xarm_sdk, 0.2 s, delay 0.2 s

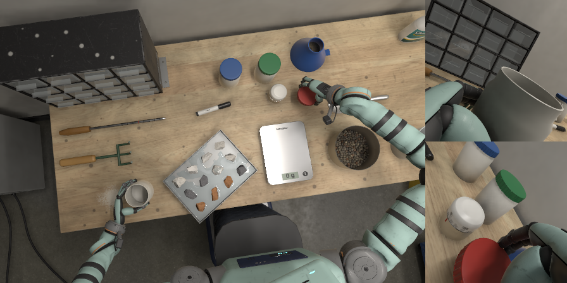R 595 -247 80, 0 0 -100, 88 48 0, 68, tips 13 0 105, 17 80 105, 3 80 105. L 340 373 99, 37 -89 -27, -93 -37 -6, 70, tips 12 -2 104, 18 -86 105, 3 -84 105. Camera 384 138 1047, 10 -3 -99, -14 -99 1
right.set_servo_cartesian([595.2, -247.0, 79.7, -179.8, -0.2, 118.6])
right.set_gripper_position(713)
right.move_thumb(12.7, -0.5, 104.7)
right.move_index(17.1, 79.7, 105.5)
right.move_middle(3.0, 79.7, 105.2)
left.set_servo_cartesian([339.8, 372.8, 99.4, -168.0, -73.8, -79.8])
left.set_gripper_position(735)
left.move_thumb(11.6, -2.3, 104.1)
left.move_index(17.9, -85.6, 105.0)
left.move_middle(2.9, -83.7, 105.1)

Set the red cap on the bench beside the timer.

right.set_servo_cartesian([595.2, -247.0, 24.7, -180.1, 0.0, 118.6])
right.set_gripper_position(555)
right.move_thumb(12.7, 33.5, 101.7)
right.move_index(16.8, 55.6, 104.7)
right.move_middle(4.0, 67.2, 104.3)
left.set_servo_cartesian([326.9, 399.2, 60.5, -180.8, -74.9, -65.2])
left.set_gripper_position(579)
left.move_thumb(14.9, -43.1, 95.1)
left.move_index(17.3, -65.6, 107.9)
left.move_middle(3.7, -68.1, 104.7)
